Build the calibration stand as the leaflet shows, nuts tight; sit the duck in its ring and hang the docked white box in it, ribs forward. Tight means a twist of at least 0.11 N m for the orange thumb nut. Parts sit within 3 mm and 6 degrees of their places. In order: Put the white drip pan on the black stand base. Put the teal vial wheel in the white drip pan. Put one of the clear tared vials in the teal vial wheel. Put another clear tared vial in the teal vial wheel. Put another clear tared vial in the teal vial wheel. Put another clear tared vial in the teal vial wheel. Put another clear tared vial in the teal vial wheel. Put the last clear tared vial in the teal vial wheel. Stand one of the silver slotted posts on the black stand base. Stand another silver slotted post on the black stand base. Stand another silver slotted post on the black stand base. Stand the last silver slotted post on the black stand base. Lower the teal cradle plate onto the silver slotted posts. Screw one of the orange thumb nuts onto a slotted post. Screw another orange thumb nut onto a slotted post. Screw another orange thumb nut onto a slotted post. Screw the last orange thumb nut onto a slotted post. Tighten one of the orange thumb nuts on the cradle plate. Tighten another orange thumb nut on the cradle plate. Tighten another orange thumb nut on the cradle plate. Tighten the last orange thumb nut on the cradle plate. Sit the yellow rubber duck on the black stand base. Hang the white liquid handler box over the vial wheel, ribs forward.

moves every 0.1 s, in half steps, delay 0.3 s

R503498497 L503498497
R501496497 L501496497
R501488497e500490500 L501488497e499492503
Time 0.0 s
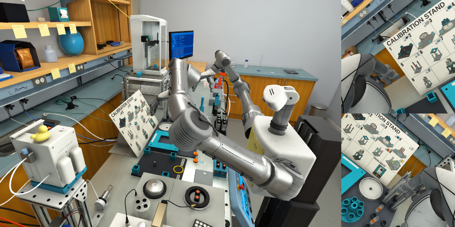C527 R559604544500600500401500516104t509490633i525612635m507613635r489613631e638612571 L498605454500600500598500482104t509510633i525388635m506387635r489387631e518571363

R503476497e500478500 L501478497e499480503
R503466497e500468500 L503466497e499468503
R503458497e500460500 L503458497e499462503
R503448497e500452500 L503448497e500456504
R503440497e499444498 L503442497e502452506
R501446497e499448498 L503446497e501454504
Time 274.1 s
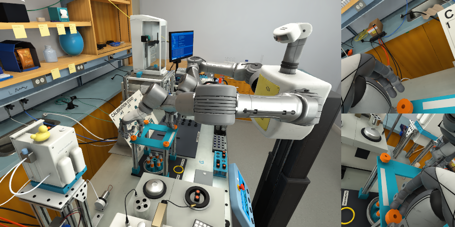C527 R509621455503600496423500437020t516533634i526569635m507568635r489547560e546567561 L460621428501600502597499524040t514477634i526421635m506421635r489456571e531547355

R502498493502598501500t500518495i499491498m499492497e456478398 L502498500496438501500e485510572
R502500493504586501500t500518494e464456406
R501498496504556501500t500518494e479452433
R503500497504526501500t500516495i498492497m500493497 L506500499
Rt499515496i499493498m500494498
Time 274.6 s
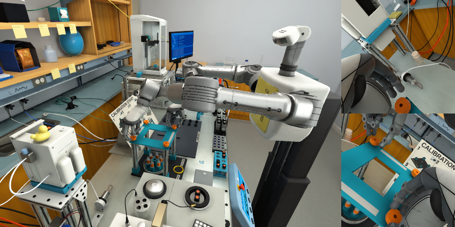C527 R509621454498600495402499522019t516533634i526569635m507567635r489547560e536571542 L460621428500600501555500583040t514477634i526421635m506421635r489456571e525548377

Rt499514496i499493498
Rt499514496
Rt499513496
Rt499513496i499494498m500495498
Rt499513496 L501498498
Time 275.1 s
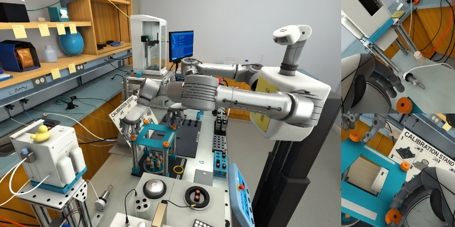C527 R509621454497600497408498539019t516533634i526569635m507567635r489547560e533564533 L460621428500600500555500584040t514477634i526421635m506421635r489456571e525548378

Rt499513496
Rt499515496i499493498m500494498
Rt499516496i498492498m500493498
Rt499516495
R502500501500502500500t499510497i499495499m500495498 L502500500t500498500i500502500m500502500
R502500500500506500500t500502499i500499499m500499499e499490494 L504506499t501494500i500506500m500506500
R502500500500510500500t500499500i501500500m500501500e498482490 L506510499t501491500i500509500m500509500
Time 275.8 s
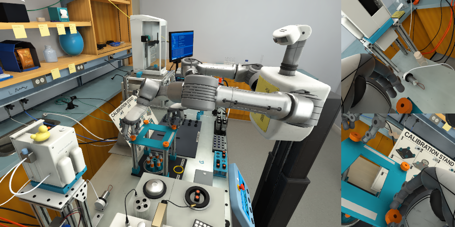C527 R509621454497600497408498539019t516533634i526569635m507568635r489547560e533564533 L460621428500600500555500584040t514477634i526421635m506421635r489456571e525548378

R502498500i500501500e500474490 Lt501496500i500505500m500505500
R502494501500494500500t500499500i500501500m500501500e503476505 L502504500t501496500i500505500m500505500
R502486501500466500500i500502500m500501500e511482534 L502502501t500499500i500502500m500501500
R503482503498436500500t500497500i500504500m500504500 L503500503500506500500t501488497i499506498m500506498r500500498
R503488505498406500500t499493500i500507500m500508500r500498504 L505500503500528500500t502478492i498511496m500510495r500500497
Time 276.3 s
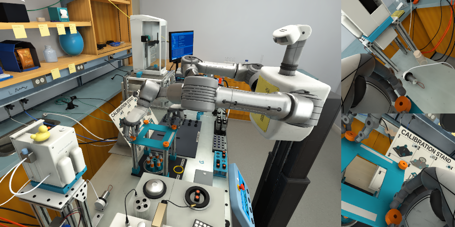C527 R509622454497600497410498543022t515531634i526570635m507569635r489547560e533561532 L460623427500600500555500584025t515470634i526429635m506429635r489456571e525548378

R503494505498386500500m500508500r500497507 L504498501500552500500t502477492i498511496m500510495r500500497
R503498503498376500500i500504500r500497507 L503498497500576500500t502478493i499512497m500510496r500500497
R502498501498378500500r500499506 L502498493502590500500t502479493r500500497e523496418
R500496500498390500500t500499500r500500504 L502498493502590500500t501479494i498511497r500500497
R500496500496398499500 L502498493502582500500t501482494i498510497m499508497r500499497
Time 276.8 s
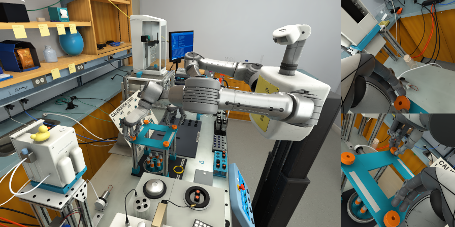C527 R509619454500600497404499472037t514524634i526577635m507578635r489544566e539558549 L460624428500600500574500567019t516467633i525431635m507432634r489456568e526548373

R498494500496408499500 L503498495502576500500t501485496i498508498m499506498r500499497
R496494501496416499500r500500501 L501498496502570501500t500488496i499506498m500505498r500499497e521502451
R496494499498420500500e485514481 L501498496502566501500t500490497i499505498m500504498
R499494496498414500500e469592477 L501498496502572500500t500492498i499504499m500503499r500499498
R504498499500398498500e458612455 L500500498502584500500t500490498i499506499m500504499
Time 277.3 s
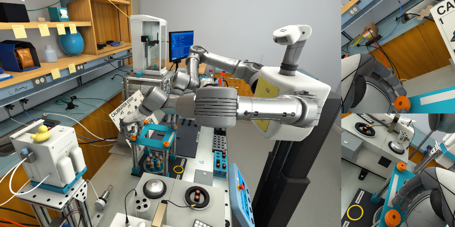C527 R509619455503600498464499407039t514523634i526579635m507579635r489544571e547549560 L460624427501600499600499500019t516467634i526432635m506432635r489455563e532548355

R504498501499390496500 L500500498502588500500t501486496i499508498m500506498r500499499
R503498497499396496500 L499498496502580500500t501486496
R503498495501406498500 L499498496500574500500t500487496e490520509
R503498495502414500500 L500498500500576500500t500488497e484578500
R501498498502418500500e470498406 L502498500502584500500t500489497i498507498m500505499e475610508
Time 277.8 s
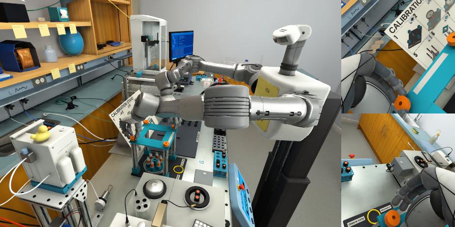C527 R509619455504600500546498411039t514523634i526579635m507579635r489544571e540563551 L460624427501600499577499436019t516467634i526432635m506433635r489454560e536545347

R501498498501434498500 L502500500501592498500t500489498i498506499m500504499
R502496500502462500500 L502500501501598498500t500490498
L503500505500602498500t500492498i499506499
R503498505502498500500 L505500505500602498500t500495498i499505498m500503499
L505500505500596498500t499496499i499504499r500500501e457514657
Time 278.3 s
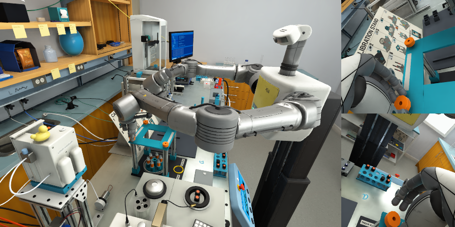C527 R509619454503600502591498459039t514523634i526579635m507579635r489544571e533566532 L459623426500600499515499401020t516467634i526431636m506432635r489454560e532559350

L503500503498584499500t499497499m500502499r500501503
L507498502498562499500t500494499
L511498503498532499500t500493498i499506498m500503499
Lt500493498
Lt499493498r500500499
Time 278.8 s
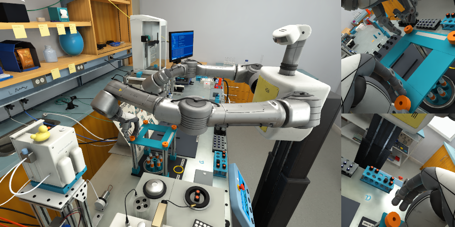C527 R509619454504600503592498461039t514523634i526579635m507579635r489544571e532566529 L459624427500600501438500421021t515468634i526431636m506432635r489454562e523566379

Lt500491498
Lt500489497i499507498m500504498r500499498
R502500501t500501500m500499500 L508498500t500491498i499506499m500504499
R504506501t501504500i500496500m500496500 L504496499500506502500t500497500i500502500m500501500r500500501
R504512501t501507500i500492500m500492500 L506498499500510502500t500501500i500499500m500499500
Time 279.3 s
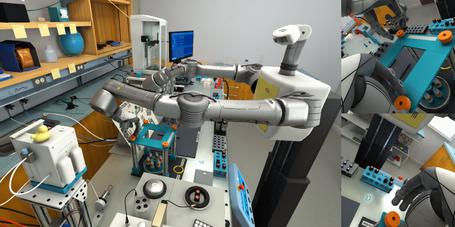C527 R509619454503600503592498461039t514523634i526579635m507579635r489544571e532566529 L459624427500600500432500427020t516468634i526431635m506432635r489455562e522566390

R504510501t501509500i500491500m500496500 L513498503498510500500
R502506501t500503500i500496500m500496500e497502495 L513496501498502500500t500502500m500499500
R502502500t500502500i500497500m500496500e499498494 L508490500499486502500i499500500m500499500e500496508
R501502498t500502499m499498499 L512488497500470500500t500503500i499498500m500497500e499494397
Rt501512497i499495499m499496498r500500497 L516486496500458500500t499506500i499495499m500493500r500501502e504496359
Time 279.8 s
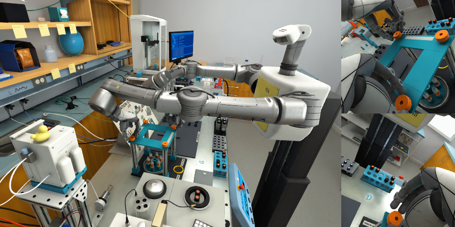C527 R509621454504600503592498461024t515531634i526570635m507572635r489544571e532567529 L458623427500600500428500430023t515469634i526429636m506431635r489454563e523565398

R503500495500518502500t501512497 L516486490500436502500t499507500i500493499m500492500r500502505e517488347
R505502497500544500500t501512497i499494498m500495498r500500497 L510496498502410501500i500495500r500501506e527486363
R503498503500572500500t500513496i498493498m500494498r500500497 L507494502502390501500r500501505e542470362
R501498506498592500500t501516495i498491497m500492498r500500497 L505494505504384501500r500500503
R503498505498594500500t501519494i498490497m500491497r500500497 L505496503505394503500r500500502e540442422
